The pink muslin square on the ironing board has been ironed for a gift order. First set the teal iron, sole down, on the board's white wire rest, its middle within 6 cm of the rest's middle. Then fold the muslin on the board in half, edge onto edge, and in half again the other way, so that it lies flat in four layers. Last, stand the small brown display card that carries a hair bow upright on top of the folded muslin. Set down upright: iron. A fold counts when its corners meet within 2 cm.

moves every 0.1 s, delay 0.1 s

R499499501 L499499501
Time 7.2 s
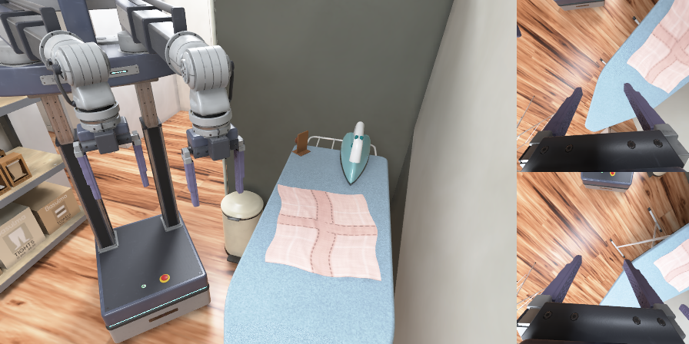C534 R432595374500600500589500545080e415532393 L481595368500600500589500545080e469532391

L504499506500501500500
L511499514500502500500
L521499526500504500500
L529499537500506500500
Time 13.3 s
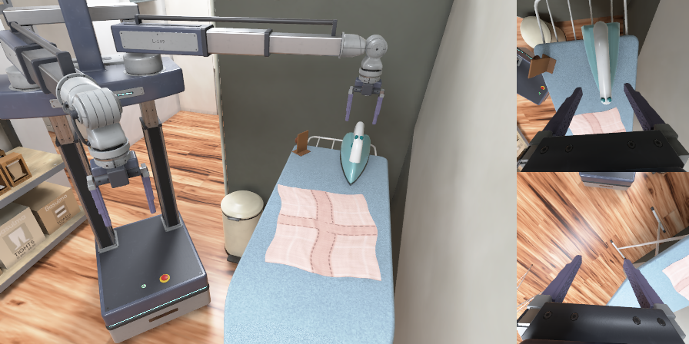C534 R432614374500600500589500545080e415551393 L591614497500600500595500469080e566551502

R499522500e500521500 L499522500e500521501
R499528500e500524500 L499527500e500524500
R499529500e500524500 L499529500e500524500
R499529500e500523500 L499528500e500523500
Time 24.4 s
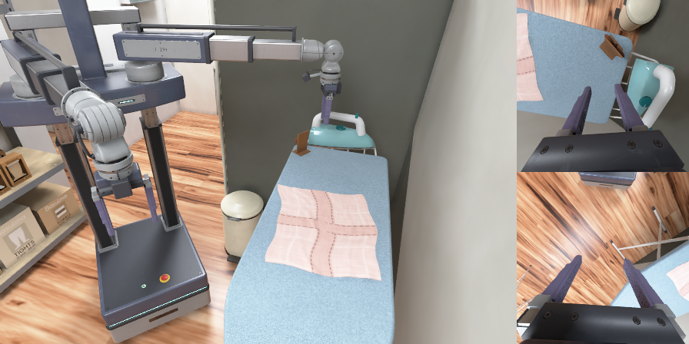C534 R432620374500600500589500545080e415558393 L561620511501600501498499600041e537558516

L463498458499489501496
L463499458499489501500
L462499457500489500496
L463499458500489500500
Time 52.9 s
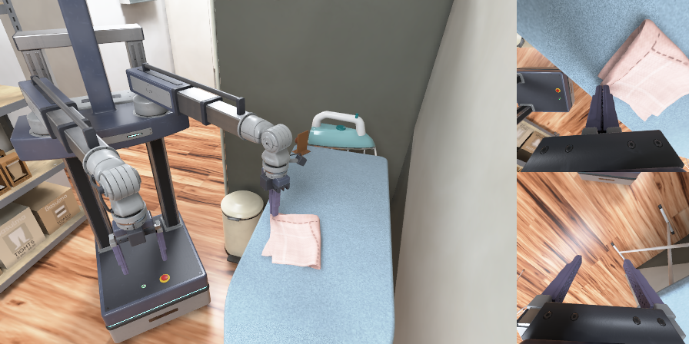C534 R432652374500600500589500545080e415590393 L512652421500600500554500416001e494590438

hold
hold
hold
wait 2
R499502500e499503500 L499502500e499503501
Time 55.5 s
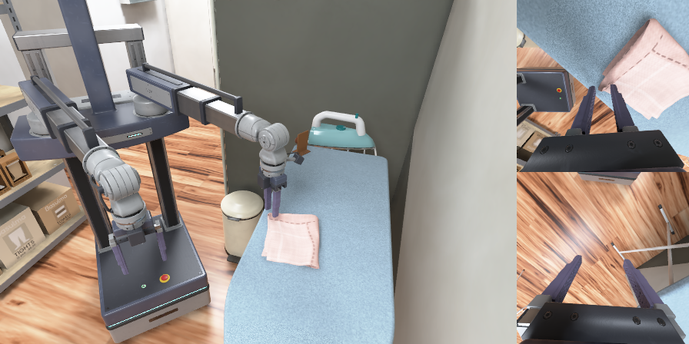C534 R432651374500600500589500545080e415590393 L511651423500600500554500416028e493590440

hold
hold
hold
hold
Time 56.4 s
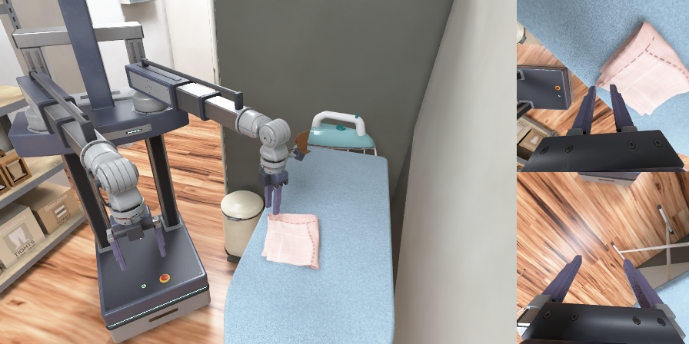C534 R431649374500600500589500545080e415586393 L511649419500600500560500420025e494586435

L506499466499480500500
L505499465500480500494
L505499464500480500500
L505499465500480500500
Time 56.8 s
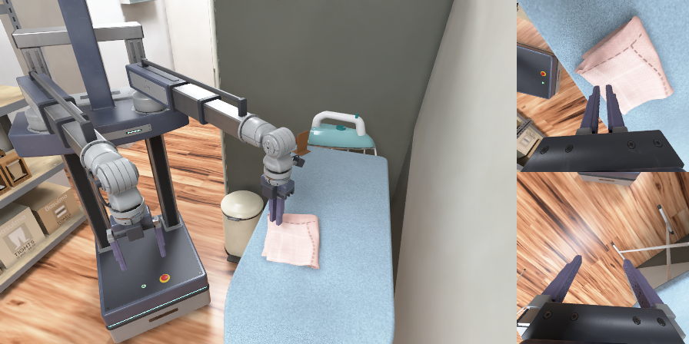C534 R432649374500600500589500545080e415586393 L513649406500600500578500437010e496586425

L505498465500480500500
L505498466500481500496
L504498470499483500500
L503498475499485500495
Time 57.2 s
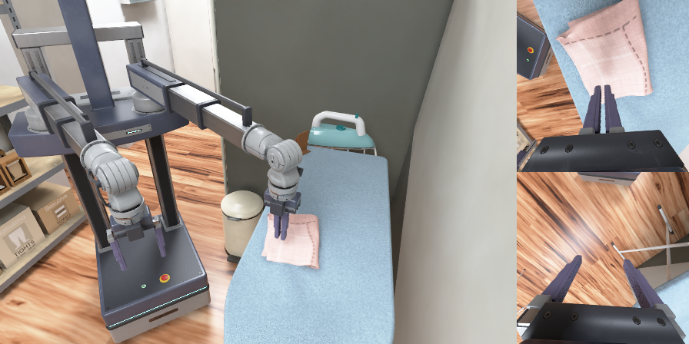C534 R432649374500600500589500545080e415586393 L516649390500600501593500464002e500586408

L502498481500489500500
L502498487500493500500
L501498493500496500500
hold
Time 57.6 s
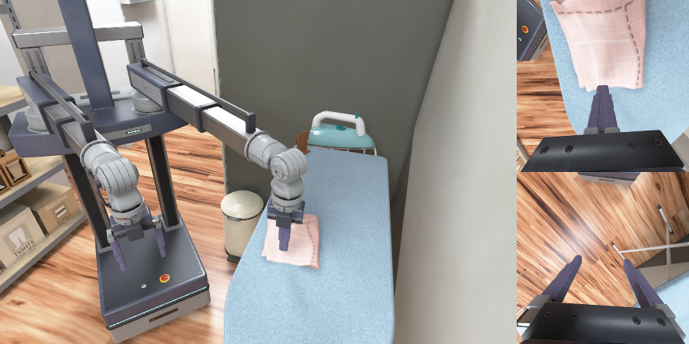C534 R432649374500600500589500545080e415586393 L517649383500600500597500477000e501586403

hold
hold
R500501501 L499501501
R500508501e500509500 L499507501e499509501
R500516501e500517500 L499515500e499517501
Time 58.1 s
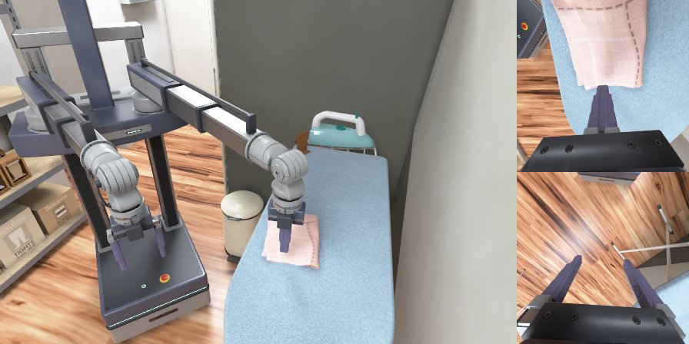C534 R432649374500600500589500545080e415587393 L517649383500600500598500478000e501587402

R499520500e500521500 L500520500e500521501
R499519500e500520500 L500519500e500520501
R499512500e500513500 L499512501e499513501
hold
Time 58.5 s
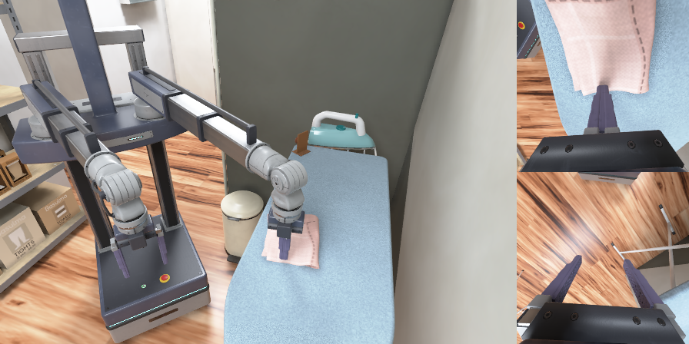C534 R432656374500600500589500545080e415594393 L517657383500600500598500478000e501594402

L499499500
hold
hold
L497499504
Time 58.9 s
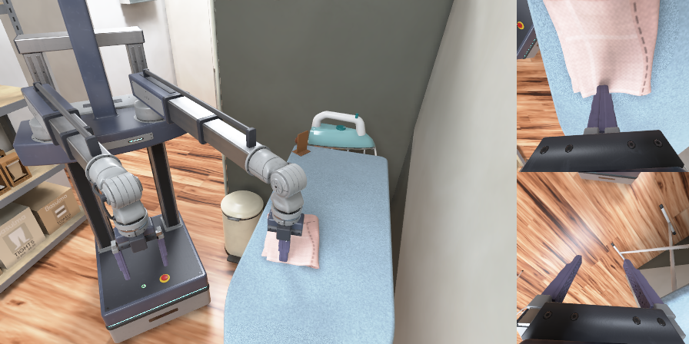C534 R431658374500600500589500545080e415595393 L517658383500600500598500478000e501595402

L494499508
L492499511
L492499511500500500500
L494499509
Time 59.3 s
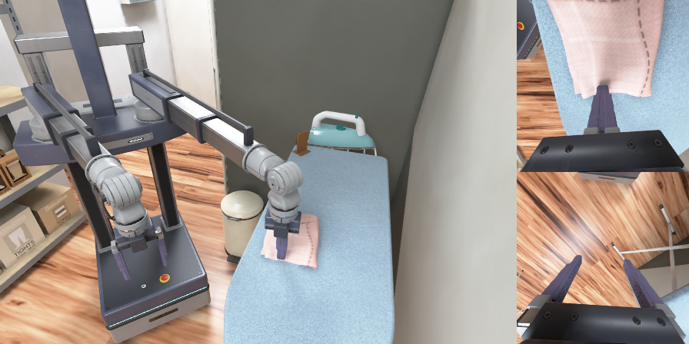C534 R431658374500600500589500545080e415595393 L515658385501600500598499478000e500595404

hold
hold
hold
R500497500 L498497503
R500493500e500493500 L498493503e500493501
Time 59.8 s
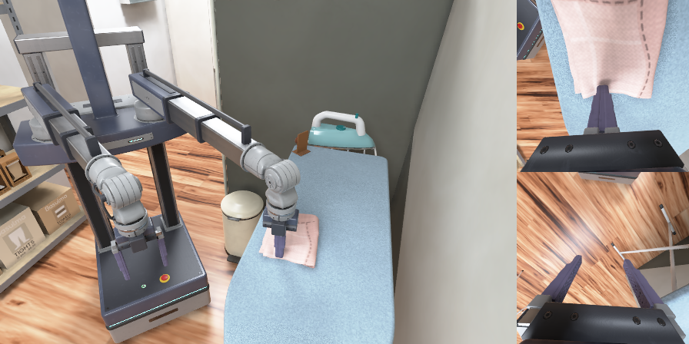C534 R431658374500600500589500545080e415595393 L514658386501600500598499478000e498595406

R500488500e500489500 L499488502e500489501
R499488501e500490500 L499488501e501490500
hold
hold
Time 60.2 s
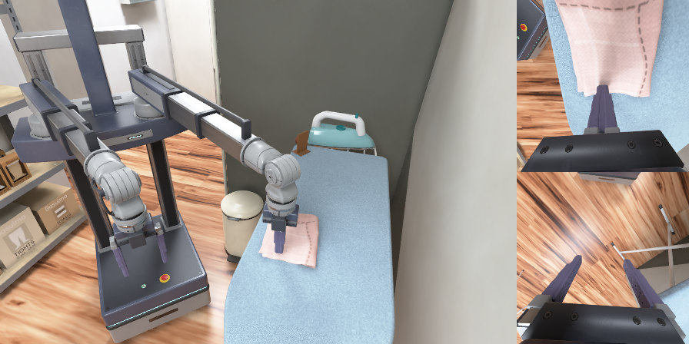C534 R431654374500600500589500545080e415592393 L514654387500600500598500478000e498592406

hold
L494499496
L487498493
L484499491
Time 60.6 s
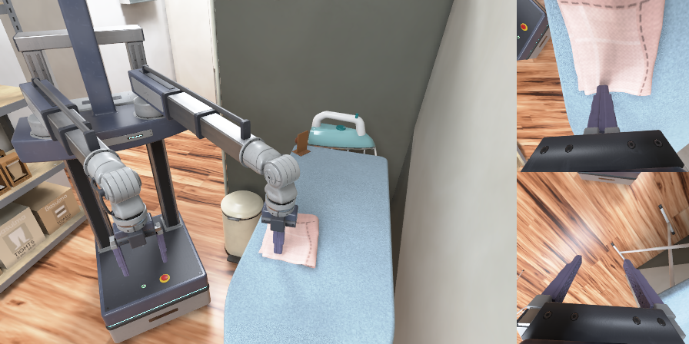C534 R432654374500600500589500545080e415591393 L513654386500600500598500478000e498591406

L485499492
L491499495
hold
L499499500
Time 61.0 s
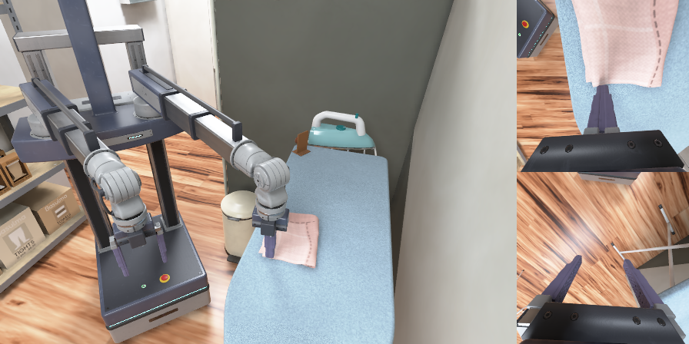C534 R432654374500600500589500545080e415591393 L508654383500600500598500478000e493591403

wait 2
R500501500 L499501501
R500506500e500507500 L499506501e500507501
R499511500e500512500 L500510500e500512500
R499510500e500511500 L500510500e501511500
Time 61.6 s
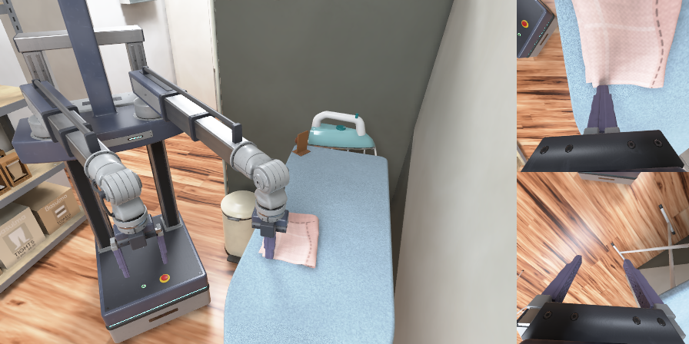C534 R432657374500600500589500545080e415594393 L508657383500600500598500478000e493594403

hold
hold
R500500500
hold
hold
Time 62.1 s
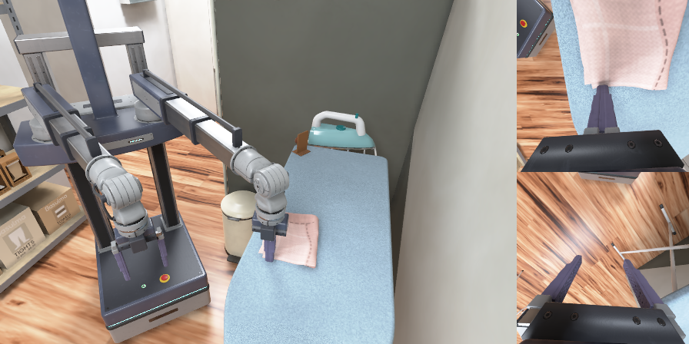C534 R431658374500600500589500545080e415595393 L508658383500600500598500478000e493595403

L497500503
L495500505
L493500508
L492500509
hold
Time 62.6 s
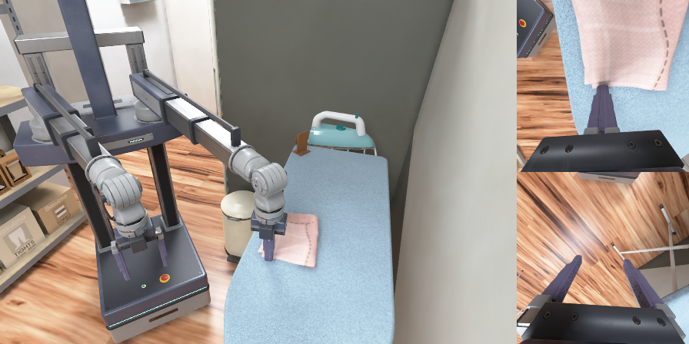C534 R431658374500600500589500545080e415595393 L507658384501600500598499478000e492595404

hold
hold
R501499500 L497499504
R501495500e500496500 L497495504e499496503
R500490500e500490500 L497490503e499490502
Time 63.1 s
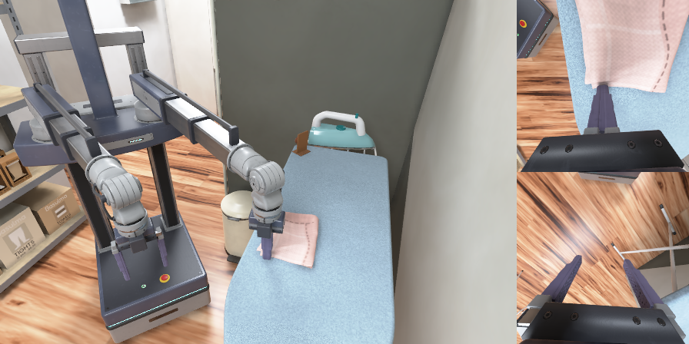C534 R432658374500600500589500545080e415595393 L506658385501600500598499478000e490595406

R499486500e500487500 L498486502e500487501
R499489501e500491500 L499489501e501491500
hold
hold
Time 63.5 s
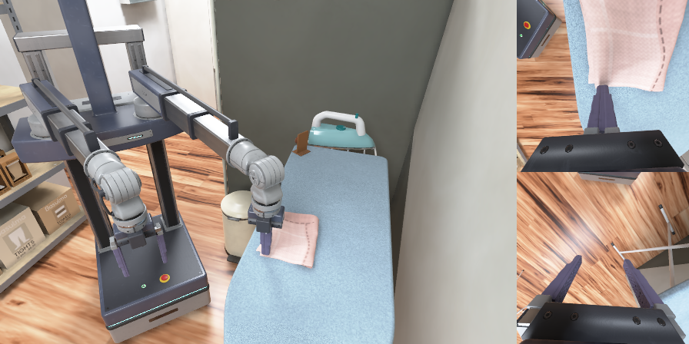C534 R431654374500600500589500545080e415591393 L505654386500600500598500478000e490591406

hold
hold
L500498502500507500514
L500499503500514500529
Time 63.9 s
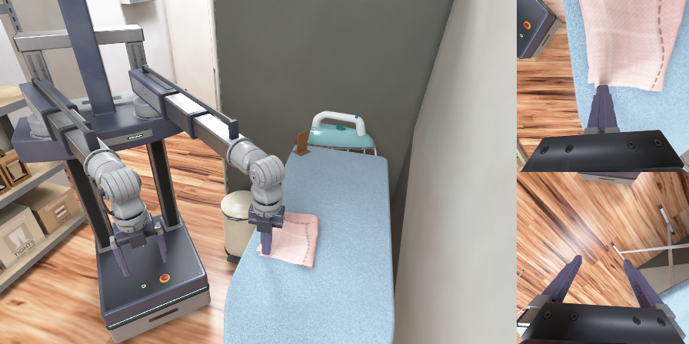C534 R432654374500600500589500545080e415591393 L506654386500600500597500477000e490591406

L500499504500517500500
L500499504500517500540
R499499500 L501499504500517500540
L501499504500518500540
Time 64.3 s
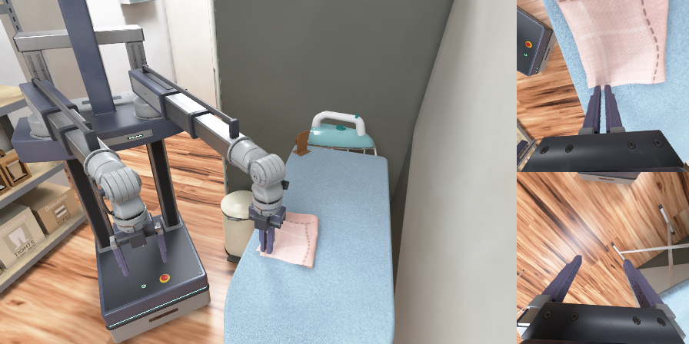C534 R432654374500600500589500545080e415591393 L506654387500600500589500455011e491591407

L501499505500518500540
L500499505500518500540
L500499504500517500538
L500499504500516500500
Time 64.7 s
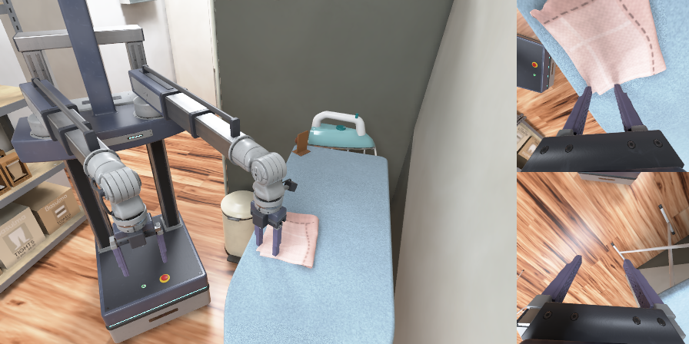C534 R432654374500600500589500545080e415591393 L506654389500600500573500432052e491591409

L501499503500510500500
L500499501500504500500
hold
hold
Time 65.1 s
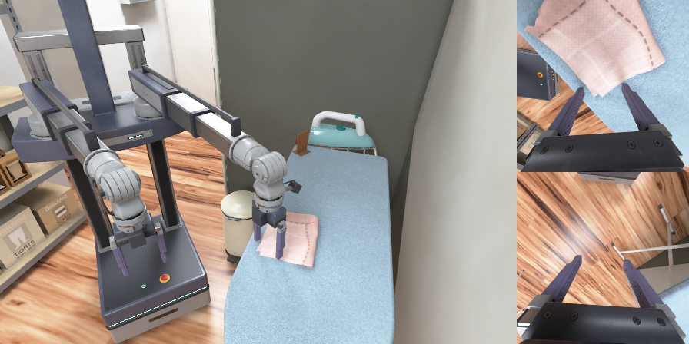C534 R432654374500600500589500545080e415591393 L507654389500600500566500425072e492591409

hold
L499499502
hold
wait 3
R500503500e500504500 L500503501e500504501
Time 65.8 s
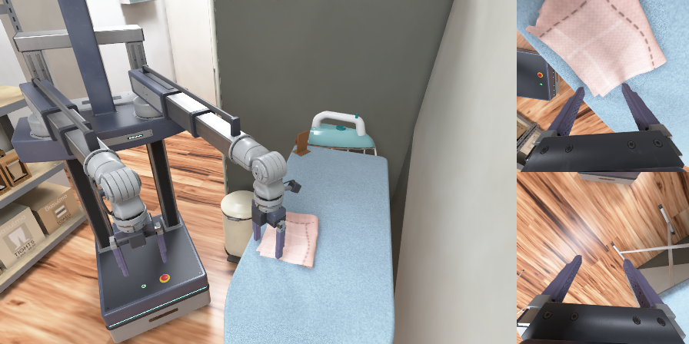C534 R432654374500600500589500545080e415591393 L507654390500600500566500425072e491591410

R499509500e500510500 L500509501e500510501
R499512501e500513500 L500512501e500513501
R499508501e500509500 L499508500e499509500
hold
